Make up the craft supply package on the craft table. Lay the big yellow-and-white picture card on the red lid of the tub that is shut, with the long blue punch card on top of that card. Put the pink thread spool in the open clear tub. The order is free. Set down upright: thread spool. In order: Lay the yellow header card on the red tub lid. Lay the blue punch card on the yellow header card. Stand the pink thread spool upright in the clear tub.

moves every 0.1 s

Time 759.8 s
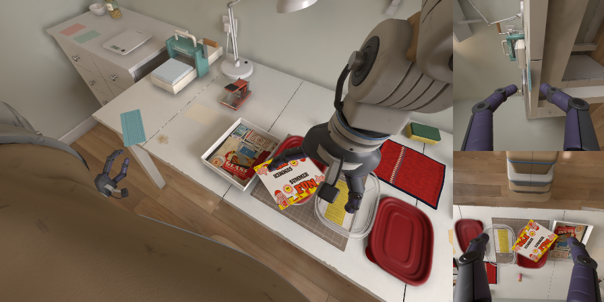C557 R539585286500600500416500554126t500426646i500574647e583508258 L406657346519505598499600495037t500527646i500474647e408600262

L486504506499494500500
L495501502
hold
hold
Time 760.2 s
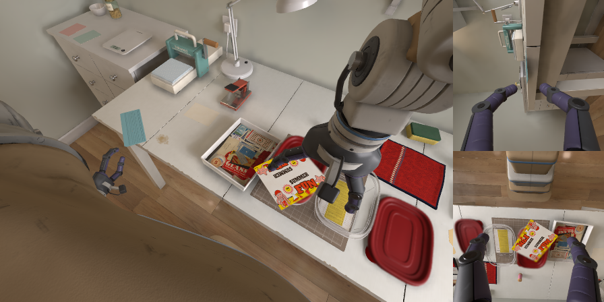C557 R539585286500600500416500554126t500426646i500574647e583508258 L402658348514506599500600494037t500527646i500474647e409601264

L502499503
L503499507
L505499513
L506499517
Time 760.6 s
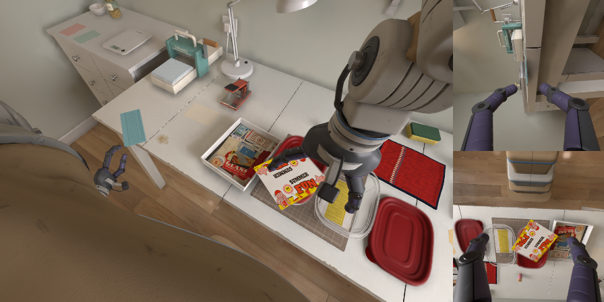C557 R539585286500600500416500554126t500426646i500574647e583508258 L403659352514506599500600494037t500527646i500474647e410601265

L507499519
L506499518
L505499513
L504499509
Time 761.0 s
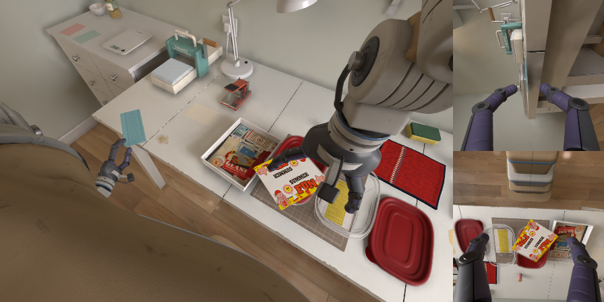C557 R539585286500600500416500554126t500426646i500574647e583508258 L405659359514506599500600494037t500527646i500474647e411602270

L502499504
hold
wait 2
Lt500495500i500506500
hold
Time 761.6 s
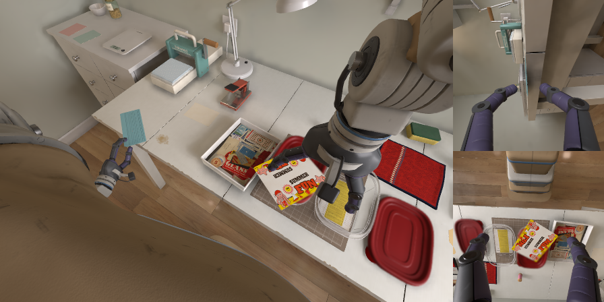C557 R539585286500600500416500554126t500426646i500574647e583508258 L406659360514506599500600494035t500526646i500474647e411602271

Lt500495500
Lt500495500i500506500
Lt500495500i500506500
Lt500495500i500506500
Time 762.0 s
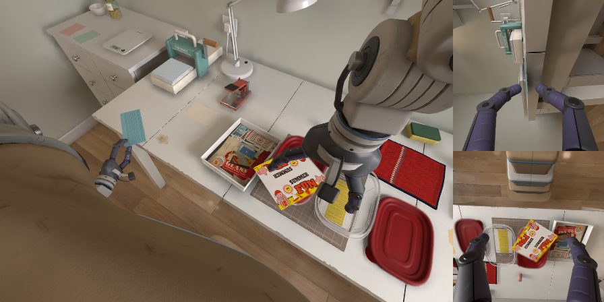C557 R539585286500600500416500554126t500426646i500574647e583508258 L406659360514506599500600494021t500519646i500482647e411602271

Lt500495500i500506500
Lt500495500i500506500
Lt500495500i500506500
Lt500495500i500506500
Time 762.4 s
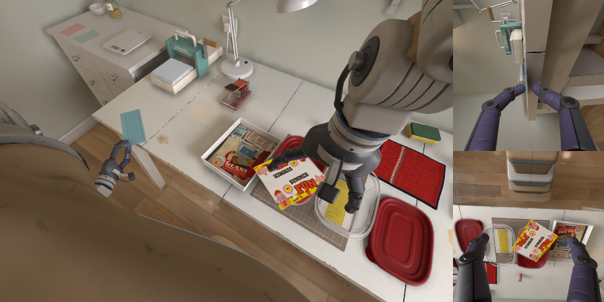C557 R539585286500600500416500554126t500426646i500574647e583508258 L406659360514506599500600494008t500513646i500488647e411602271

Lt500495500i500506500
Lt500495500i500506500
Lt500495500
Lt500495498i500508496
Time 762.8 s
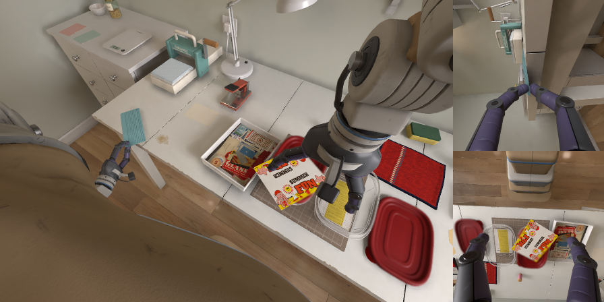C557 R539585286500600500416500554126t500426646i500574647e583508258 L406659360514506599500600494000t500508647i500493648e411602271

Lt500487493i500521488
Lt500480488i500531479
Lt500479487i500532478
L500498499i500532478
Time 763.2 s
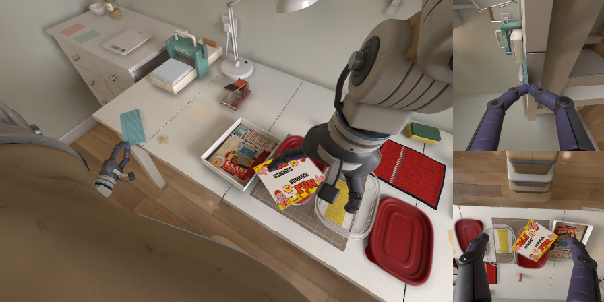C557 R539585286500600500416500554126t500426646i500574647e583508258 L405659360514506599500600494000t500506645i500495646e411602271

L500493499i500532479
L500487499
L500478498
L500472497e467478496
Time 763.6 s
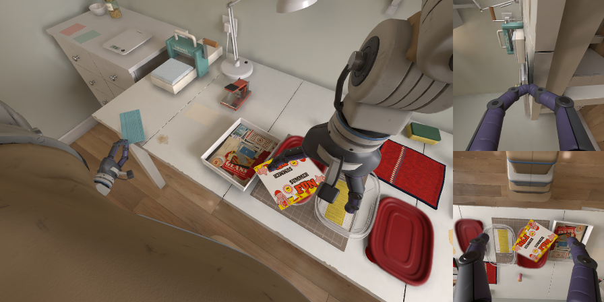C557 R539585286500600500416500554126t500426646i500574647e583508258 L405655360514506599500600494000t500505645i500495646e404598268

L500470497
L499471497
L499476497
L499483497
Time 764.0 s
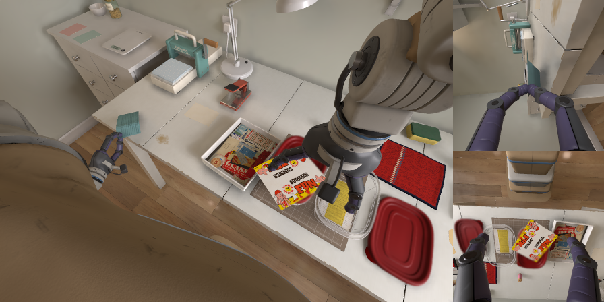C557 R539585286500600499416500554126t500426646i500574647e583508258 L405644359514507599500600493000t500505645i500495646e392588268

L499490498
L500495499
hold
hold
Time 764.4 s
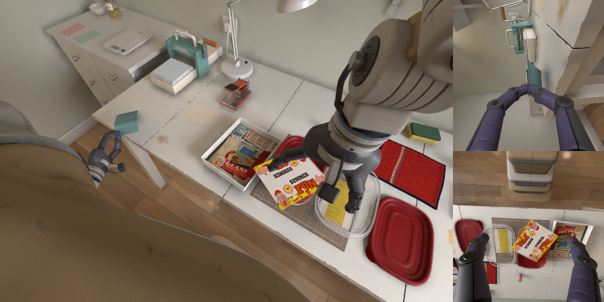C557 R539585286500600500416500554126t500426646i500574647e583508258 L405642359514506599500600494000t500505645i500495646e391587267

L508494494500502500500
L517488490500505500500
L530481484501508500500
L540476480501511500500
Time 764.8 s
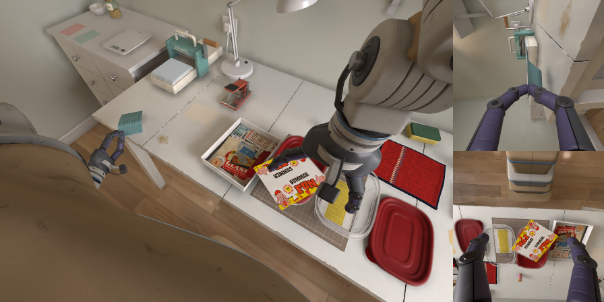C557 R539585286500600500416500554126t500426646i500574647e583508258 L412638355520506598499600494000t500505645i500495646e388583267

L544474479501512499500
L545473479501513499500e488483509
L545474478501513500500e489484511
L544475478501513500500
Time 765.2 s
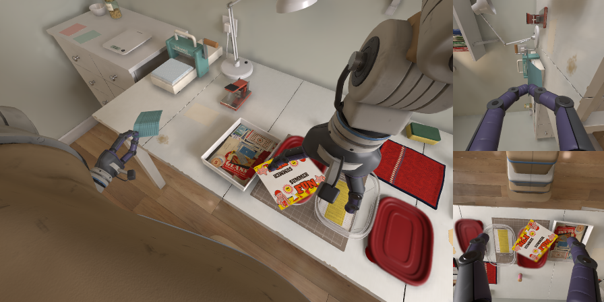C557 R539585286500600500416500554126t500426646i500574647e583508258 L430628347536506593499600494000t500505645i500495646e382576269

L547478477501514499500
L548482477501515499500
L549487478502516499500
L549491480502516499500
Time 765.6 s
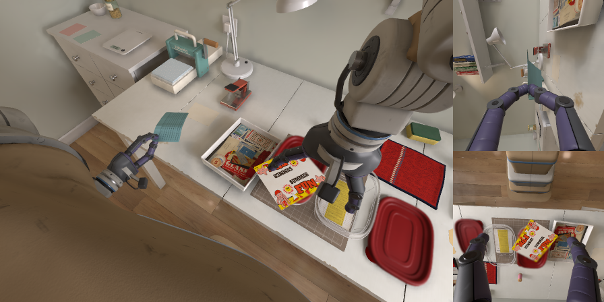C557 R539585286500600500416500554126t500426646i500574647e583508258 L450621338553505584498600495000t500505645i500495646e381573272

L550493481501517499500
L551494481501517500500
L551496480501517500500
L553496479501517499500
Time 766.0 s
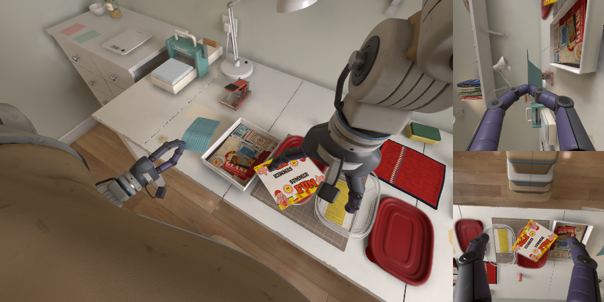C557 R539585286500600500416500554126t500426646i500574647e583508258 L472619330571504571498600497000t500505645i500495646e383577276

L551496479500517499500
L551497479500517500500
L550498479501517500500e514514518
L550498479501517500500
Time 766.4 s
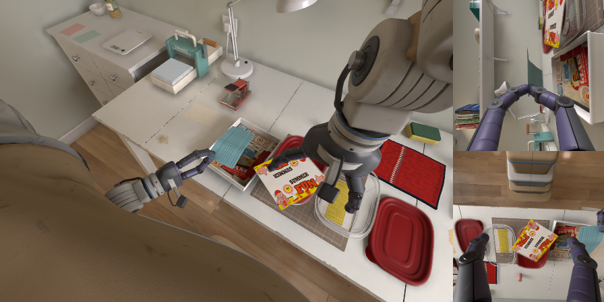C557 R539585286500600500416500554126t500426646i500574647e583508258 L493618322584502553499600498000t500505645i500495646e388583281

L551499480500516500500
L550500480500515500500
L545501482500513500500
L540501483500511501500
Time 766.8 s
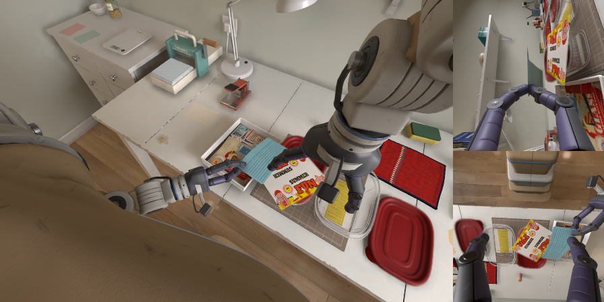C557 R539585286500600500416500554126t500426646i500574647e582508258 L513618314593501536499600499000t500505645i500495646e397591285

L536502484500509501500
L532504487500507501500
L523512491
L512521495500502500500
